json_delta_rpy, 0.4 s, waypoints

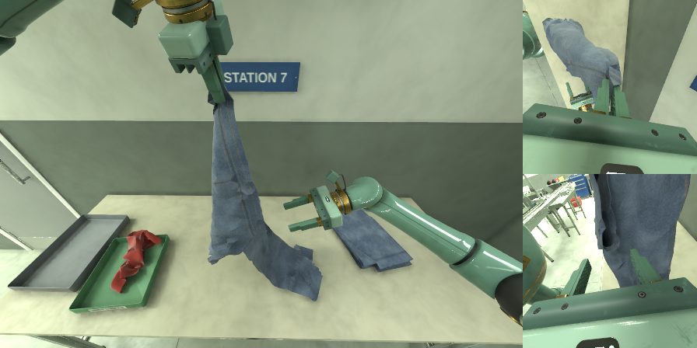R 417 -82 1303, -7 94 -34, 100 7 0, 66. L 460 80 1612, 40 -11 -91, 87 -25 42, 5. Base. Head 0 37. Camera 100 0 1692, 80 0 -60, 0 -100 0

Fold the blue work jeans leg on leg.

{"right": {"position": {"x": -0.4, "y": 0.0, "z": 0.1}}, "left": {"position": {"x": -0.8, "y": 0.1, "z": 1.7}, "rotation": {"roll": 0.0, "pitch": -0.2, "yaw": 0.0}, "grip": 0.06}, "base": {"forward": 0.0, "left": 0.2, "turn_left": 0.0}, "head": {"pan": -0.1, "tilt": 0.1}}
